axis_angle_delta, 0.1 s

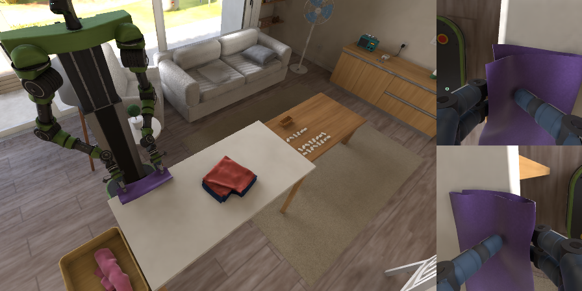R 332 -129 803, 38 0 -93, -93 0 -38, 13, tips 0 -16 145, 12 14 146, -12 14 146. L 347 130 803, 24 0 -97, 97 0 24, 11, tips 0 14 146, 12 -14 147, -12 -14 147. Base. Camera 1282 -197 2140, -49 45 -75, 62 78 5

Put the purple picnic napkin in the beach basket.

right position: -0.1 0.0 -0.1; gripper: 0.5; thumb: 0.0 0.4 0.0; index: 0.0 -0.5 0.0; middle: 0.0 -0.5 0.0
left position: -0.2 0.0 0.0; gripper: 0.2; thumb: 0.0 -0.5 0.0; index: 0.0 0.5 0.0; middle: 0.0 0.5 0.0
